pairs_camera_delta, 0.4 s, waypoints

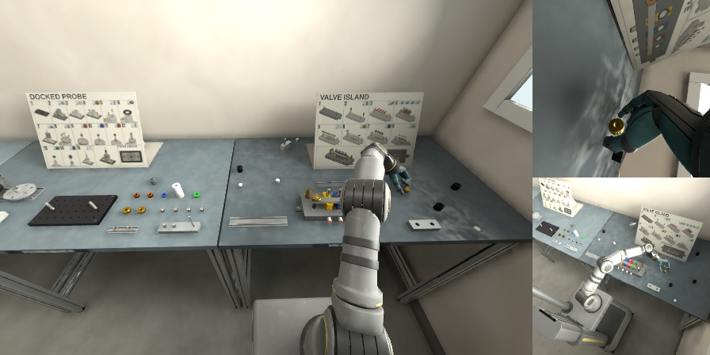R 522 41 730, 46 88 10, 76 -45 46, 25, tips 13 13 104, 13 65 105, 5 37 62. Base. Camera 552, 0 -72 -70

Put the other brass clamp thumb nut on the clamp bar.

position x=+1 y=+0 z=+0 grip=-8 thumb thumb_x=+0 thumb_y=+5 thumb_z=+0 index index_x=+0 index_y=-5 index_z=+0 middle middle_x=+0 middle_y=+0 middle_z=+0
